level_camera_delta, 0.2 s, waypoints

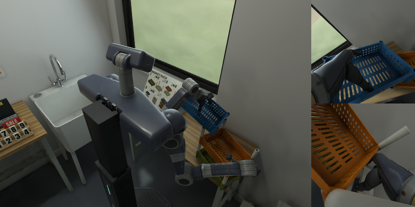R 466 1006 620, 0 100 0, 72 0 70, 76, tips 15 1 125, 23 92 126, 6 92 125, -10 40 66, -21 39 59. L 269 763 913, 9 99 -7, -67 1 -74, 96, tips 14 17 121, 23 -119 118, 4 -124 121, -10 -40 66, -21 -39 59. Base. Camera 1138, -2 62 79, 100 3 0

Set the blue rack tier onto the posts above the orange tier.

R500500500500500500501t500500500i501501499m500500500r500500501l500500501 L500497499499501499499t501513493i500501500m500489494r500500500l500500500 B500500500
